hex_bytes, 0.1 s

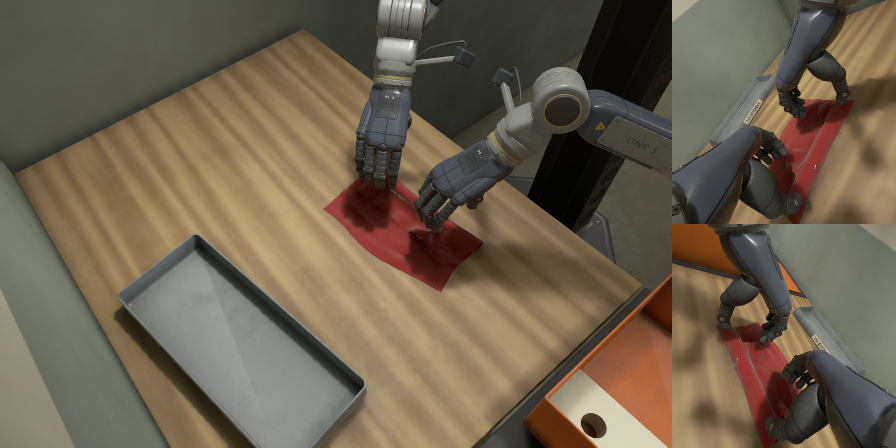R 63 681 605, 0 100 0, -25 0 -97, 56, tips 15 11 124, 21 82 125, 4 83 125, -12 82 121, -28 85 109. L 150 681 516, 1 100 0, 98 -1 20, 55, tips 15 -12 125, 21 -82 126, 4 -82 125, -13 -82 121, -28 -85 109. Base. Camera 1574, -4 81 58, 100 5 0

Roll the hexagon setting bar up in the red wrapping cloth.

80780483688485A80368E8008008008008008008008008008008008008008008008097F782F77F85B7FF6B9800800800800800800800800800800800800800800800800800800
